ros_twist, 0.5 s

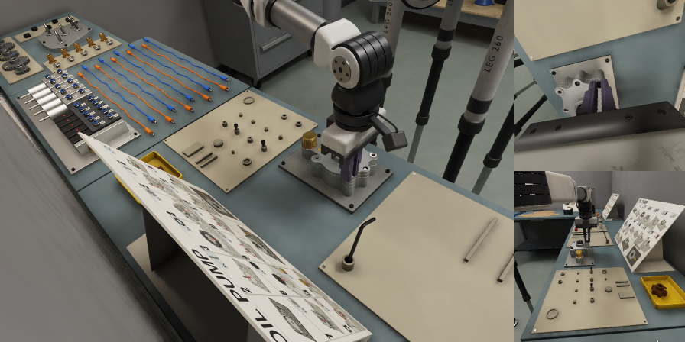R 601 207 65, 0 0 -100, 98 20 0, 8. Base. Camera 923 521 527, -28 -65 -71, -85 51 -13

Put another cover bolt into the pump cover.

twist: {linear: {x: 0.000, y: 0.000, z: 0.009}, angular: {x: 0.00, y: 0.00, z: 0.02}}
gripper: {position: 0.023}
cmd_vel: {linear: {x: 0.000, y: 0.000}, angular: {z: 0.000}}
